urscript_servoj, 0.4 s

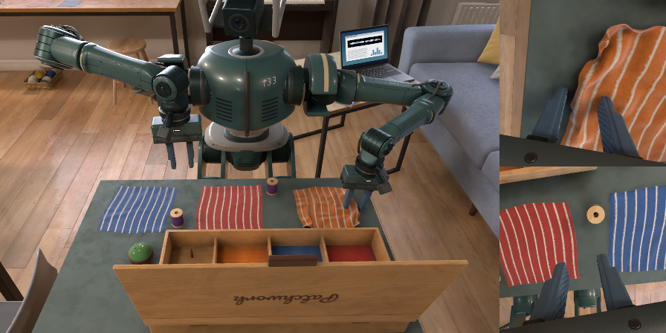R joints 141 46 -116 127 -57 80 -115, 325 -162 180, 3 1 -100, 10 -100 -1, 32. L joints 69 84 -74 134 -92 84 -130, 308 297 16, 0 -9 -100, 0 -100 9, 34. Torso joints 255. Base. Camera 1060 -9 746, -79 1 -62, 2 100 0
servoj([2.4610, 0.7987, -2.0329, 2.2164, -0.9924, 1.3975, -2.0104]) # right
rq_move(182) # right
servoj([1.2060, 1.4607, -1.2980, 2.3457, -1.6050, 1.4595, -2.2662]) # left
rq_move(175) # left
set_torso([0.255])
set_base([0.000, 0.000, 0.0000])

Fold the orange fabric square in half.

servoj([2.4969, 0.8585, -2.0822, 2.2064, -0.9740, 1.4470, -1.9891]) # right
rq_move(175) # right
servoj([1.1918, 1.4592, -1.3088, 2.3409, -1.6222, 1.4426, -2.2694]) # left
rq_move(177) # left
set_base([0.000, 0.000, 0.0001])
